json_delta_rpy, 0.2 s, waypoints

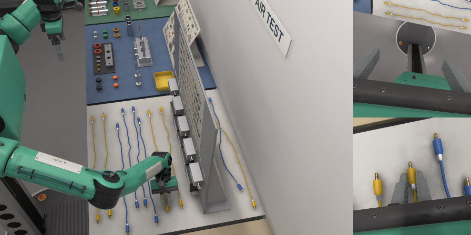R 629 -281 16, -1 -58 -82, -100 1 0, 13. L 328 114 603, 0 0 -100, 0 -100 0, 110. Base. Camera 540 -935 1355, 13 64 -76, 98 -19 0

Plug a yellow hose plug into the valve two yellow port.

{"right": {"position": {"x": -0.6, "y": 1.5, "z": 14.9}, "rotation": {"roll": 0.1, "pitch": -0.2, "yaw": 0.3}, "grip": 0.00}, "left": {"position": {"x": -0.6, "y": -0.6, "z": 0.2}}, "base": {"forward": -0.1, "left": 0.2, "turn_left": 0.0}}
